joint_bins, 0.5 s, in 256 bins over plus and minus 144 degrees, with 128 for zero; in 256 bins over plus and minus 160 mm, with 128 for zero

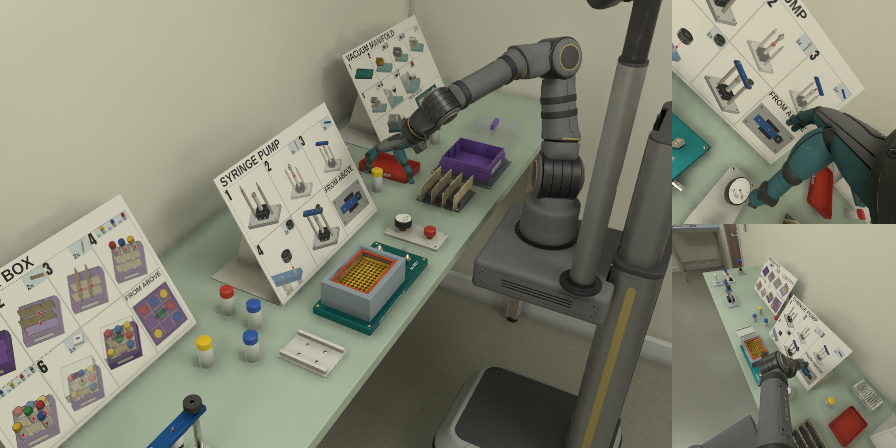R joints 67 25 120 118 -58 61 75, 390 205 162, 0 1 -100, 100 1 0, 81, tips 13 -16 101, 18 94 102, 3 95 102. Torso joints 529. Base. Camera -202 1471 974, 41 -72 -56, -87 -50 -1

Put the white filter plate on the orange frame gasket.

133 137 121 125 123 126 116 255 128 128 128 128 128 128 128 128 128 128 128 128 128
